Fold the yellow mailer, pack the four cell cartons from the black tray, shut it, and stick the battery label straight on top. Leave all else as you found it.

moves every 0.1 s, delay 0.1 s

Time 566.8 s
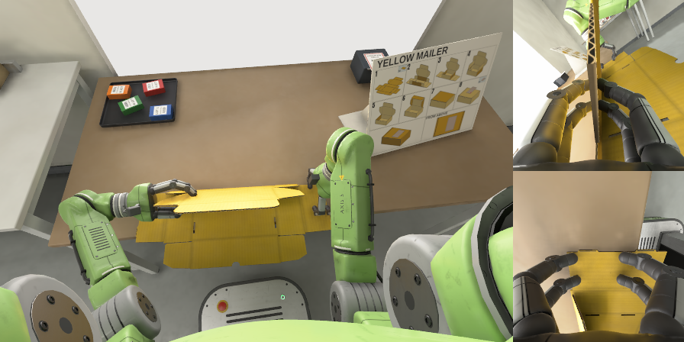C560 R546669324495600500508500400054t518465635i518535635m482535635r482465635e547628250 L458648314597513520508565424000t519502646i518491646m482492646r482504645e444621244

L502513488517501503500
L503513490515502504500e503499496
Re500502500 L503513491514503506500
L502513491513503506500e501496498
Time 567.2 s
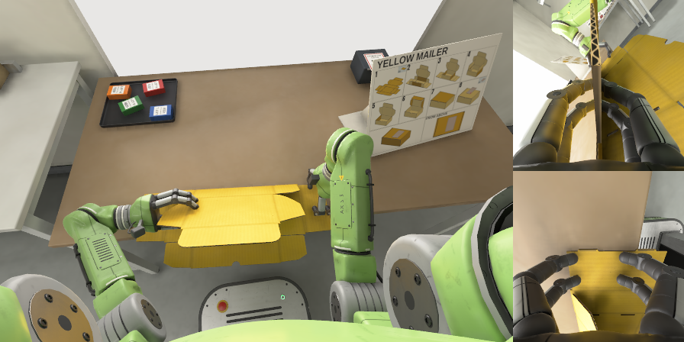C560 R546670324495600499508500400055t518465635i518536635m482535635r482465635e547628250 L459653309597511521503581442000t519502646i518491646m482492646r482504645e446623241

L501514491512503506500e501496499
Ri500499500e500500500 L501514492511503507500e501495499
L501515492510503508500r500463470
L501515492510503508500
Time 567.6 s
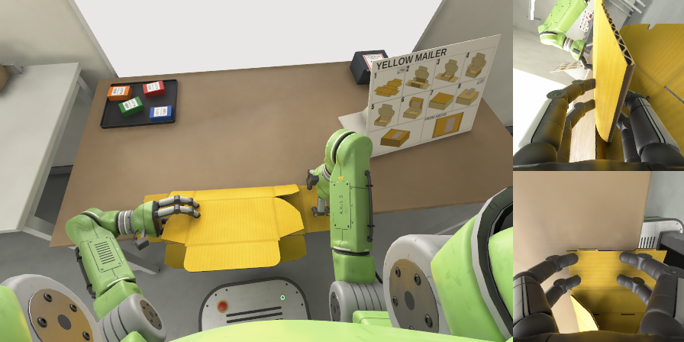C560 R545671324495600499508500400054t518466635i518536635m482535635r482465635e547629250 L459657307597515520494591459000t519503646i518491646m482490646r482502644e446622241

L501513493507503506500
hold
Rt500499501
hold
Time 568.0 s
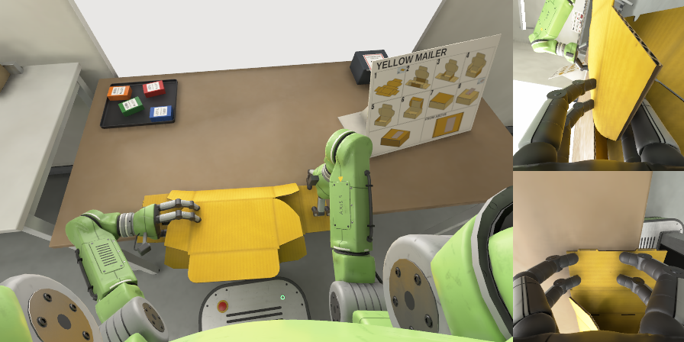C560 R545671324495600499508500400054t518466634i518536635m482535635r482465635e547629250 L459659306596518520488594469000t518503646i518491646m482488646r482501644e447623240

Rt500498501i500498500
hold
hold
hold
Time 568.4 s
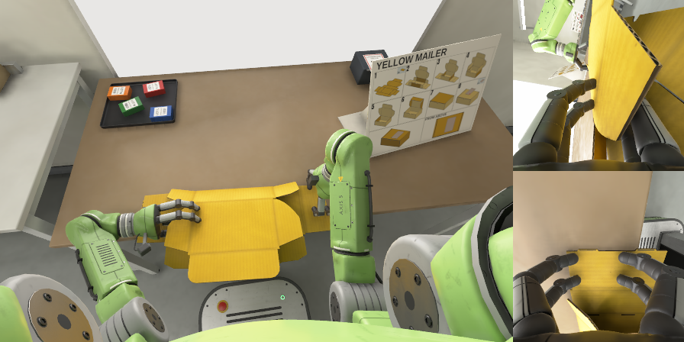C560 R545671324495600499508500400053t518466635i518535635m482535635r482465635e547629250 L459660306596519520488594469000t518503646i518491646m482489646r482501644e447623240

hold
Rt500498501 L501505497r500465469
hold
hold
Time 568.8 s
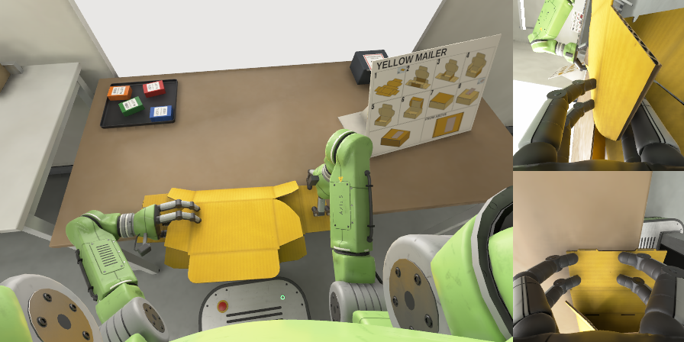C560 R545671324495600500508500400053t518466635i518534635m482535635r482465635e547629250 L459660305596519520488594469000t518503646i518491646m482489646r482501644e447623240

Rt500498501i500500501
hold
hold
Rt500498501i500501500
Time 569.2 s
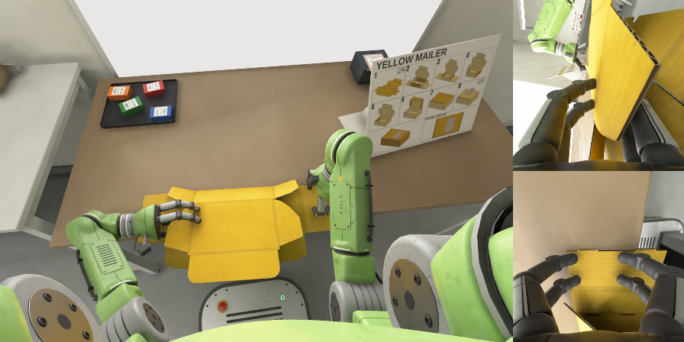C560 R545671324495600499508500400053t518465635i518534635m482535635r482465635e547629250 L459660305596519519488594469000t518503646i518491646m482489646r482501644e447623240

hold
hold
hold
Ri500501500
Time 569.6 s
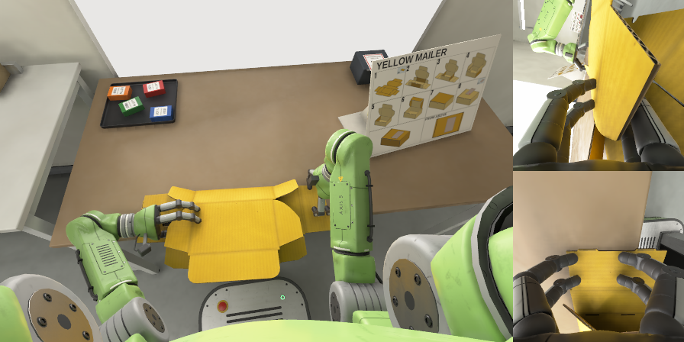C560 R545671324495600500508500400053t518465635i518534635m482535635r482465635e547629250 L459660305596519519488594469000t518503646i518491646m482489646r482501644e447623240

L501504498
hold
Ri500501500
Rt500497501
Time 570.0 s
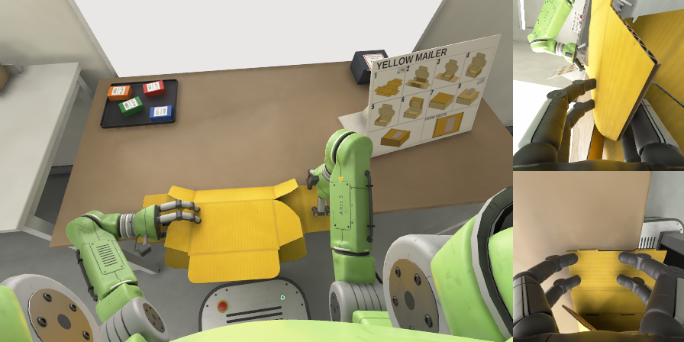C560 R546671324495600500508500400054t518465635i518535635m482535635r482465635e547629250 L459660305596519519488594469000t518503646i518491646m482489646r482501644e447623240

hold
hold
R500501500500500500500
hold
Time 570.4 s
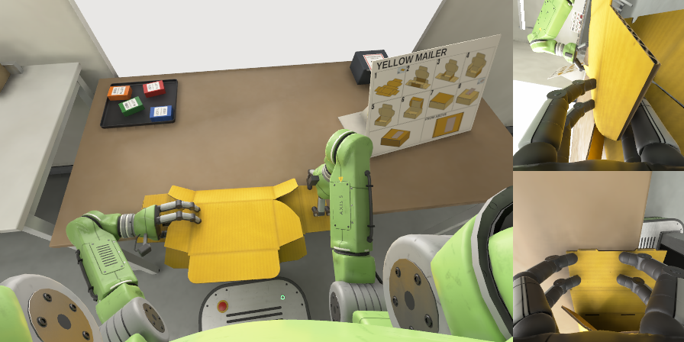C560 R546671324495600500508500400055t518465635i518535635m482535635r482465635e547629250 L459660305596519519488594468000t518503646i518491646m482489646r482501644e447623240

hold
R500503500t500498501 L501499501493499498500
R500504500 L500495503489498496500
R500504500i500500501 L500493504487498495500
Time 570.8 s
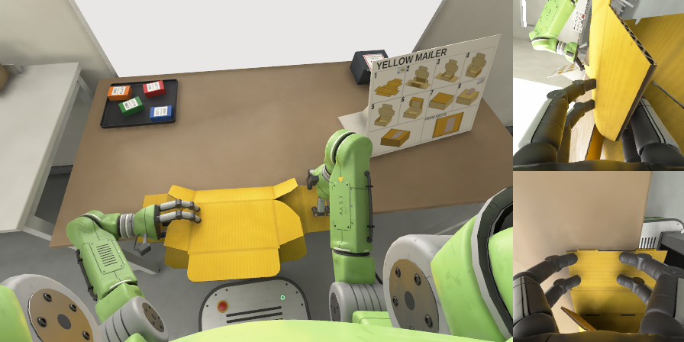C560 R546671324495600500508500400055t518465634i518536634m482535635r482465635e547629250 L459659306597517520491593464000t519503646i518491646m482490646r482502644e447623240

L500491505487497494500m500544468r500463468
L500491507486497495500
L499491509486497495500
L499490510486497495500
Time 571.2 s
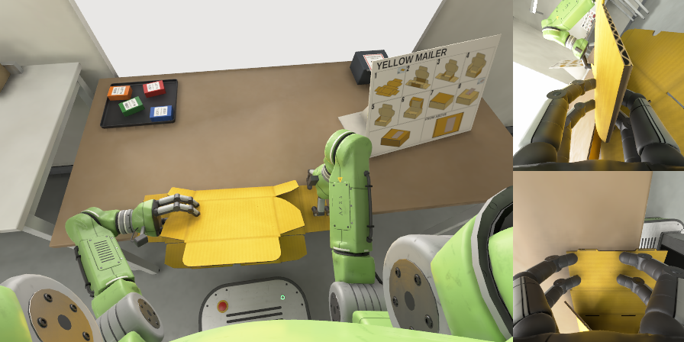C560 R546671324495600500508500400055t518465634i518535634m482535635r482465635e547629250 L459655308597513520500584445000t519503646i518491646m482490646r482502645e446620242

Rt500499501 L499490510485497496500
Ri500500502 L499490511483497497500
L499490513482498498500
L499490514482499498500
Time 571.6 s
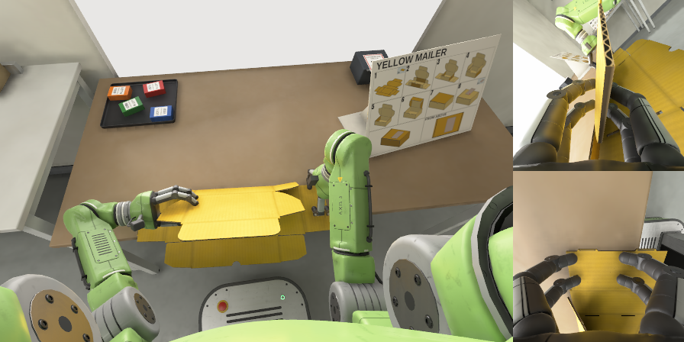C560 R545671324495600500508500400055t518464634i518535634m482535635r482465635e547629250 L458651312597512521506571430000t519503646i518491646m482490646r482502644e444618244

L499490515481500499500
L499492516481500499500
Rt500500501 L499493517481499499500
L499494516481499499500m500543469r500462467
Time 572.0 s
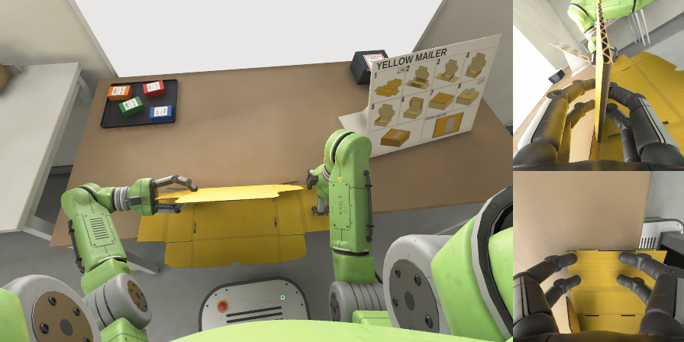C560 R546671324496600500508500400055t518464635i518535635m482535635r482465635e547629250 L458647319597515517507551414000t519503646i518491646m482490646r482502644e441615249

L498495516482500499500
L498497517482500499500
R500502499t499498503i500503506m500503504r500497504 L498498518481499499500
R496493494500501498500t499494508i500508512m500508510r500492510 L498499518481499499500
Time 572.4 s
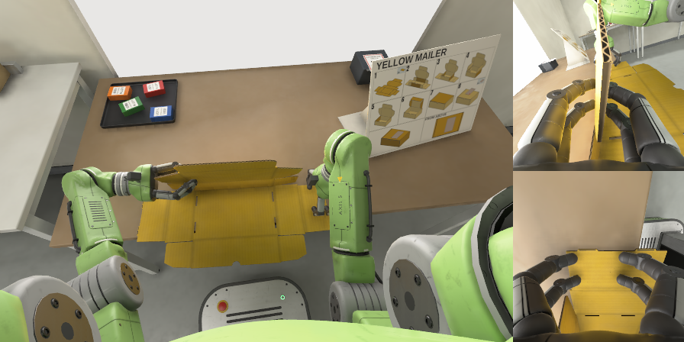C560 R545671324496600500508500400055t518465635i518535635m482535635r482465635e547629250 L457644325598517512508527404000t519503646i518491646m482490646r482502644e437612255

R490484490500502496500t499497506i500506507m500502503r500498503 L498500518481500499500
R477484490500501497500t500497506i500512510m500505507r500495507 L498502517482500499500e491499520
R465488493t501494505i500509504m500507505r500493505 L498503516482499499500
R455495495500500500500i500505502 L498504515482499499500e493504518
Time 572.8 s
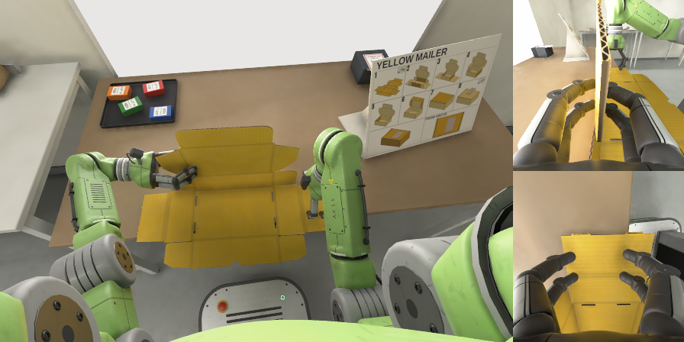C560 R537665320500600500506500400074t518458645i518548648m482544645r482456645e547626248 L457643334598517508508498400000t519503646i518491646m482490646r482502644e433609266

R450499496i500500499e500490505 L498505516481499499500e493506518
R449501497t500497501 L498507516481500499500e493506520
R449500496 L498507514483500499500
R448501495t500499500e491501516 L499506509489499500500
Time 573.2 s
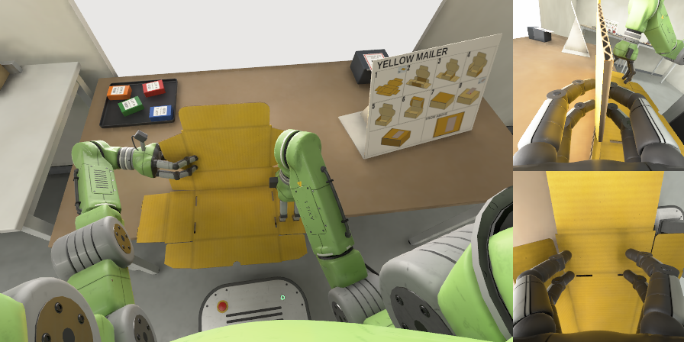C560 R518664319501600500506500400079t518453647i518548647m482548647r482452647e547623250 L456644340599516503508475403000t519503646i518491646m482491646r482503644e430610272

R449499496e494496509 Le499503503
R452502497
R459505497 L500501497500500500500t499469478r500461466
R475503499
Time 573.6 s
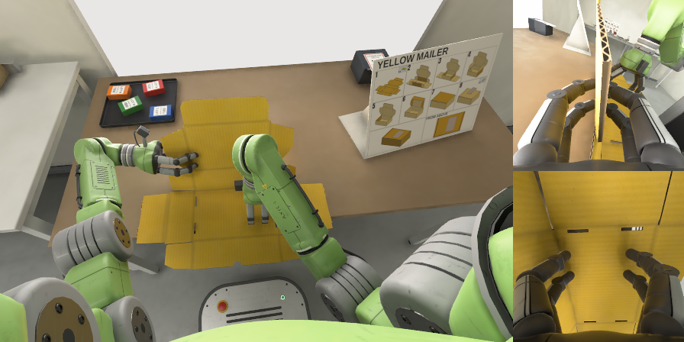C560 R496666317501600500506500400079t518452646i518548647m482548647r482452647e541624259 L456645341599517503508468405000t519503646i518491646m482491646r482503644e429611275

hold
R500500500
L501501498
R500500499
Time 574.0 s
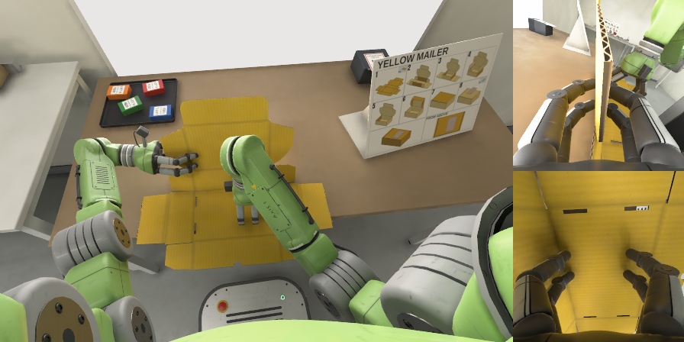C560 R494666317500600500506500400079t518452646i518548647m482548647r482452647e540624259 L456645341599517503508468406000t518503646i518491646m482491646r482503644e429611275

R498504500500499500500
R496508501500498500500 Lt500476485i500536477m501534480r500468476
R497509501 L500502498t500491496i500514494m500513495r500488494
R500510500 L499502498t500501500i500500501m500500501r500500501e499503500
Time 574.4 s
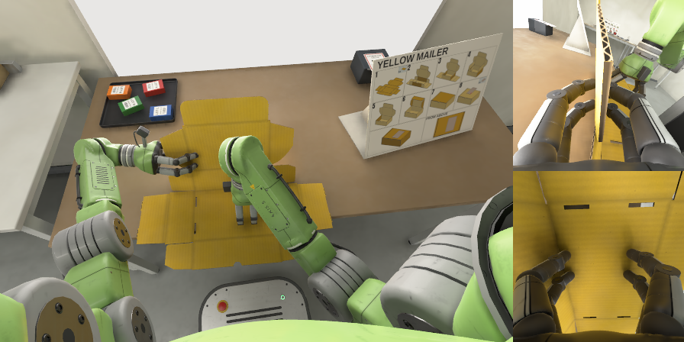C560 R492667318500600500508500400081t518452646i518549646m482548646r482453646e540625260 L456645341599517503509468406000t519503646i518491646m482490646r482503645e429611275

R501512499i500498500 L498502499t500501500i500499500m500499500r500501500
R501515499 L497503499t500499499i500501499m500501499r500499499
Ri500496501m500498501 L495503498t500499499i500501499m500501499r500499499
R502515498r500498501 L492503498t500501499i500500499m500500499r500501499
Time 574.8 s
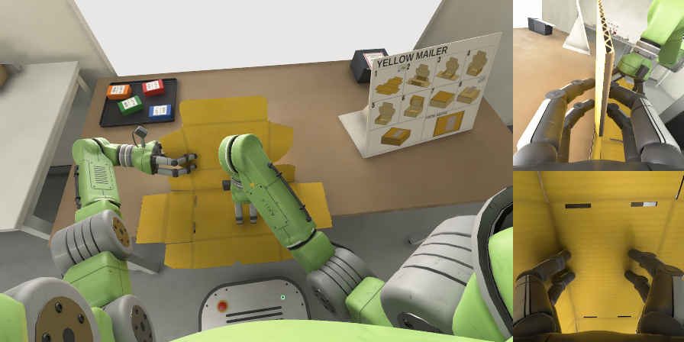C560 R492667319499600500508500400082t518453646i518551645m482550646r482454646e539625262 L454645341599517503508469405001t519505646i518488647m482488647r482505645e428611276

Ri500494501m500497501 L490503498t500510499i500493499m500493499r500509500
Ri500494502 L490503498t500506500i500497499m500497499r500506500
Ri500493502m500496502r500497502e502506496 L491503498t500509500i500493500m500493500r500509501e496501500
L492503497500500501500r500506501
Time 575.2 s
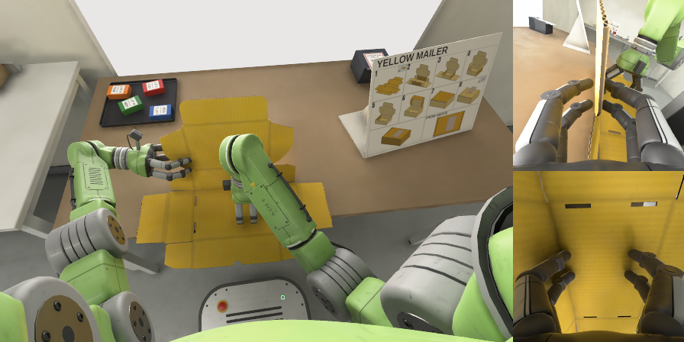C560 R492667319499600500508500400082t518453646i518551646m482549646r482454646e539625262 L451646340599517503508469405013t519513646i518484646m482483646r482512645e426610276

Ri500492502m500495502r500497502 L493503497502501507500t500509500i500491500m500491500r500510501
Ri500492502 L493503497503502513500t500504501i500496501m500495501r500505501
Ri500491502m500495501r500496502 L493503497504503516500t500507500i500492500m500492500r500509500
L493504497504503517500t500504500i500496500m500495500r500505500
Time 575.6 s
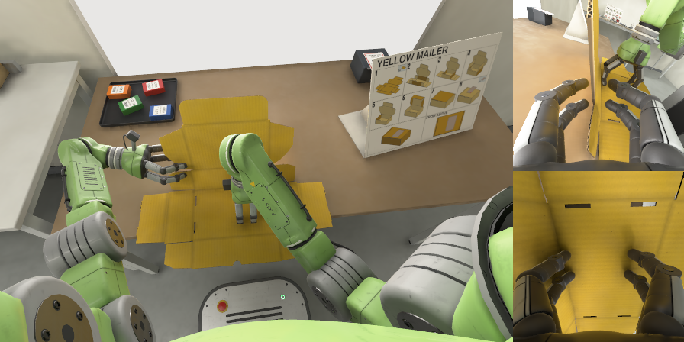C560 R492667319499600500508500400082t518452646i518550646m482549647r482453646e539624262 L448648338596529502511473404027t519521646i518477647m482476647r482520647e426610275

Ri500491502 L494504497504503517500t500509500i500491500m500491500r500509500
Ri500490501 L494504497504503517500t500503500i500496500m500496500r500504500e508496491
L495505496504503516500t500507500i500492500m500492500r500508500
Rm500495500r500496501 L495505496504503516500t500503500i500496500m500496500r500504500e509496490
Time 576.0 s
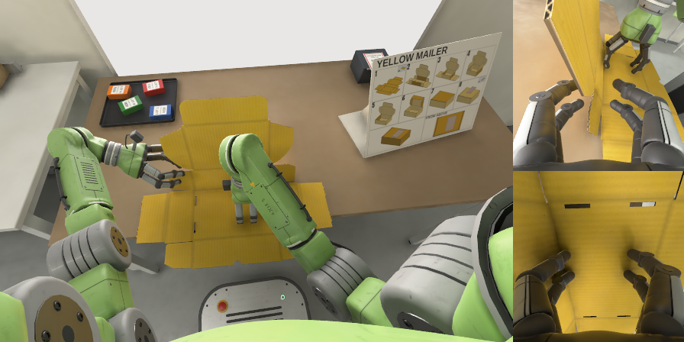C560 R492667319499600500508500400081t518452646i518549647m482548647r482453647e539625262 L445650337586551501512482402042t519528646i518470647m482469646r482527646e430610271

Ri500490501 L494505496504503517500t500508500i500492500m500491500r500508500
Ri500489501 L493503497505503517500t500503500i500496500m500496500r500504500
L494504497504503516500t500508500i500492500m500492500r500508500
L494504497504503516500t500503500i500496500m500497500r500504500
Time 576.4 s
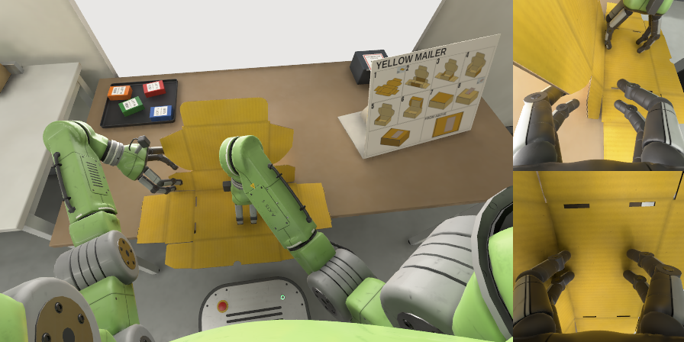C560 R492668319499600500508500400081t518452646i518549646m482548646r482452647e539625262 L442653335571570502511492401055t519534646i518463647m482462646r482534646e433611267

Ri500489502 L494505497504503517500t500508500i500492500m500492500r500508500
L494506496504502515500t500503500i500496500m500496500r500504500
L494513491503501503500t500508500i500492500m500492500r500508500
Ri500488502m500496501 L493520485502501491500t500503500i500497500m500497500r500503500
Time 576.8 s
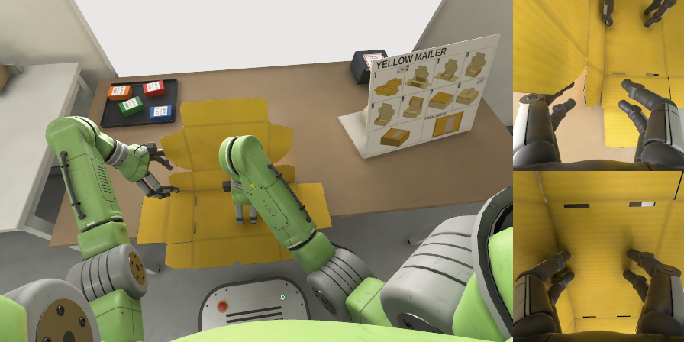C560 R492668319499600500508500400081t518452646i518549646m482547646r482452646e539625262 L439655332555584505509500400069t519541646i518456647m482455647r482541647e438614262

Rm500496501 L491523483501500485500t500508500i500492500m500492500r500508500
L492522485500500486500t500511500i500489500m500489500r500511500
L495514491500500491500t500515500i500484500m500484500r500516500
Lt500514501i500483500m500483500r500517500
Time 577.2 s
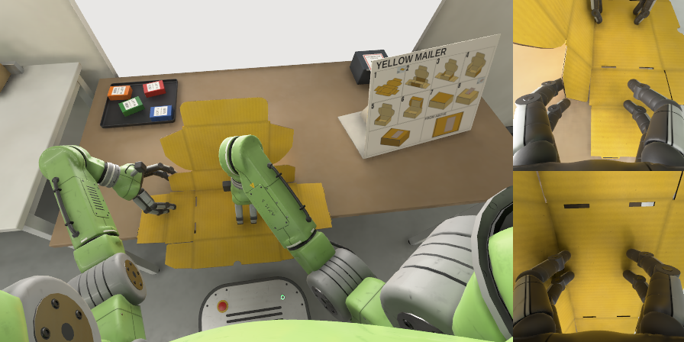C560 R492668319499600500508500400081t518452646i518549647m482547647r482452647e539625262 L436664325569572506509500400091t519553647i518445647m482444647r482552647e436617258

Ri500487501 Lt500517500i500483500m500485500r500518500
Lr500514499
L500501502t500508500m500496500
Lt500503500r500502500
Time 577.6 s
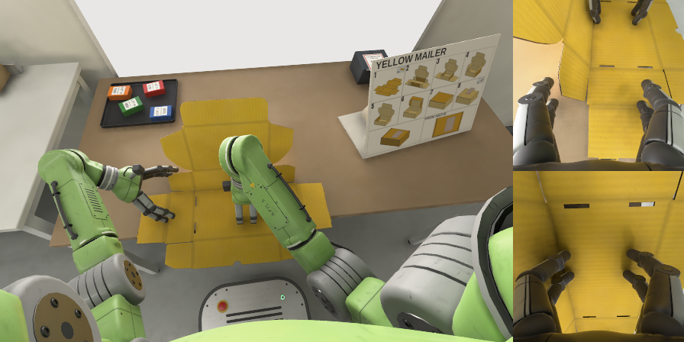C560 R492668319499600500508500400080t518452646i518549647m482547647r482452646e539625262 L436664325570571507509500400126t519572647i518426647m482426647r482573646e436617258

Ri500487501m500497500 L499502502i500501500
hold
hold
hold
Rr500498501 L502500492t500499500i500501500m500502500r500498500
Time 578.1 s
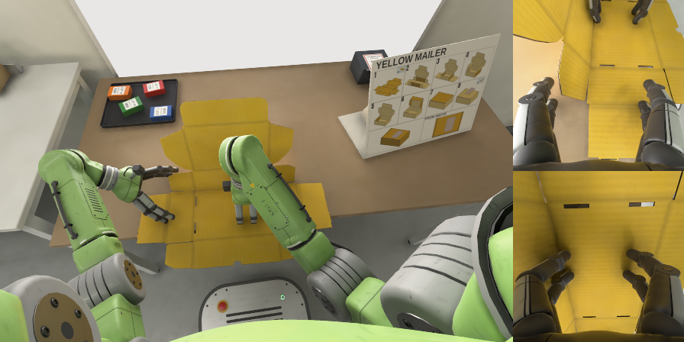C560 R492668319499600500508500400080t518452646i518548647m482547647r482452646e539625262 L436664325570571506509500400126t519574647i518426647m482426647r482574647e436618258

Ri500486500m500498500 L504499484t500491503i500513504m500514504r500487504
L504500484t500498500i500501500m500502500r500498500
L502501489t500495499i500497499m500504499r500496499
Ri500486501 L502502492t500493498m500506498r500494498
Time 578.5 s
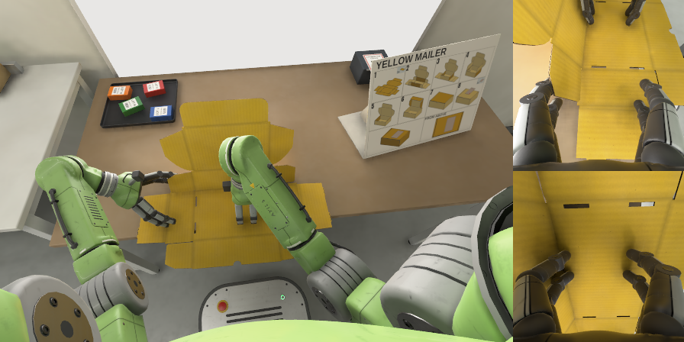C560 R492668319499600500508500400080t518452646i518548646m482547646r482452646e539625262 L437664320570571507509501400121t519568648i518431649m482434649r482567649e438617254

L502502494t500493502i500512503m500509502r500491502
Rr500499502 L502502494t500485504i500533506m500525505r500475505
Rm500499501 L503502494t500482504i500539505m500530504r500469504
L503501495t500474502i500546500m500542499r500458499
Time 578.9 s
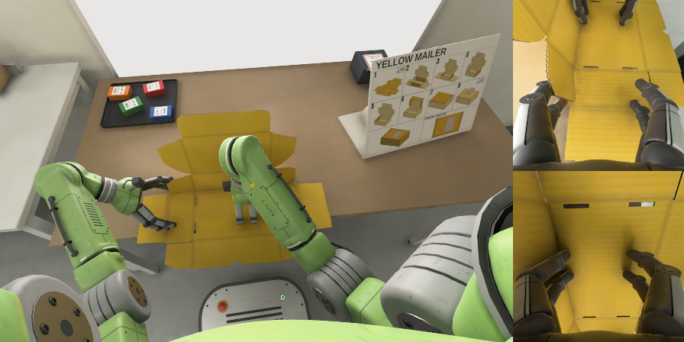C560 R492668319499600500508500400080t518452646i518548646m482547646r482452646e539625262 L438664316570571507509501400105t519560649i518439650m482444650r482556650e440617251

Ri500485501 L503502494i500536497r500469496
L507502494t500488500i500525497m500519497r500479497
L511501493t500519498i500480494m500478497r500522497
L509501496t500509495i500470493m500473497
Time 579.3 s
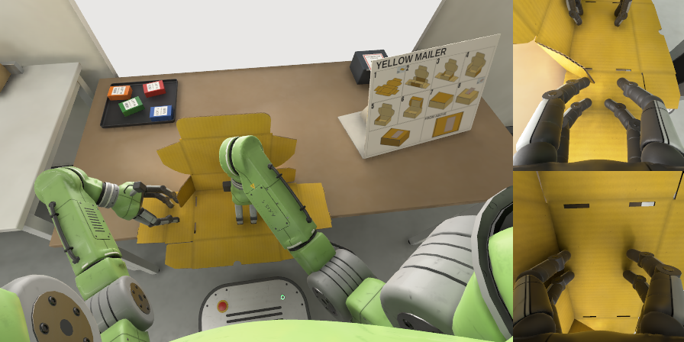C560 R492668319499600500508500400081t518452646i518549646m482547646r482452647e539625262 L440664313570571507509500400036t519534651i518481650m482484649r482516649e442617248

Ri500484501 Li500468492e502504498
Rm500499501 L502501502t500491496i500485494m500496498r500505498
Rr500499501 L508501500t500494499i500495497r500498499
L514501498t500496500i500501500
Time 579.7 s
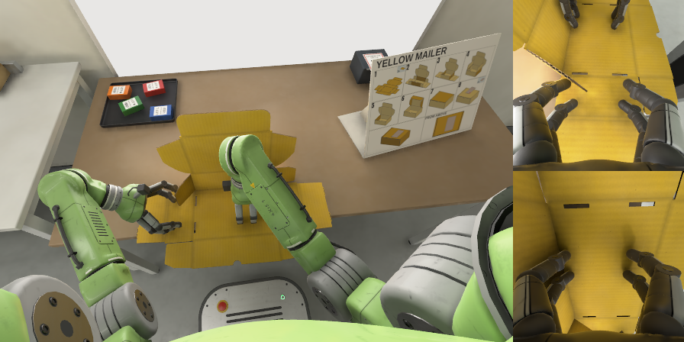C560 R492667319499600500508500400080t518452646i518548646m482547647r482452647e539625262 L442664312570571507509500400075t519542647i518451643m482459647r482541647e444617246

Ri500484501 L519502498i500504502
Rm500500501e502506497 L522501500i500507503e508509490
R500501502500500500500e502506496 L500501502i500509503e500500500
Ri500483501e500502500 Li500509503
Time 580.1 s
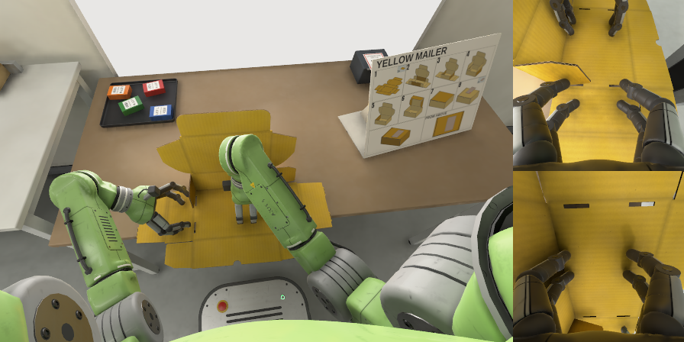C560 R492667319499600500508500400080t518452646i518548646m482547647r482452647e539624262 L450663310570571507509500400069t519538647i518452643m482462646r482538646e447619242

L493500502i500508502
Ri500505500m500500499r500501499 Li500506502
Ri500509500 Li500505501
Ri500512500r500500499
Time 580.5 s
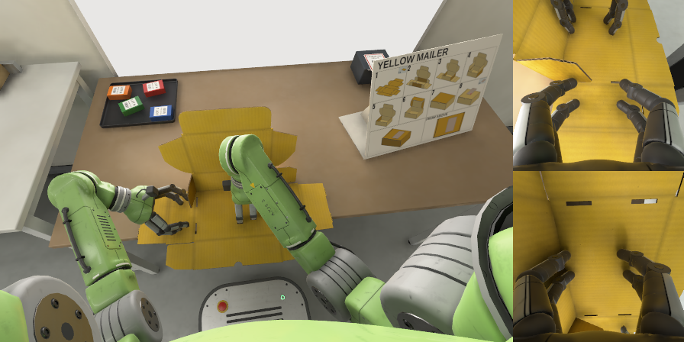C560 R492667318499600500508500400067t518452646i518535647m482547647r482452647e539625261 L448664310570571506509500400060t519538647i518462646m482462646r482538646e447618242

Ri500512500
Ri500512500
Ri500511500
R501501500i500510500 L500500501 B499500500
